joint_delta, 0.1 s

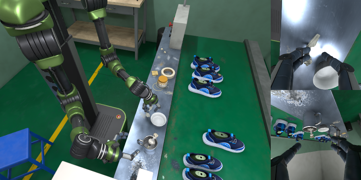R joints 47 -8 120 -128 73 12, 460 -345 937, 47 67 -57, -82 58 0, 79, tips 0 -49 145, 12 48 147, -12 48 146. L joints -39 6 93 -36 -69 -127, 501 -28 779, 11 2 -99, 98 17 11, 29, tips 0 24 146, 12 -22 146, -12 -23 146. Torso joints 606. Camera 573 -612 1680, -19 61 -77, 96 29 -1

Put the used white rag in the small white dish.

R500500500500500500501t500501500i500500500m500500500 L498499493489508510501t500500500i500500500m500500500
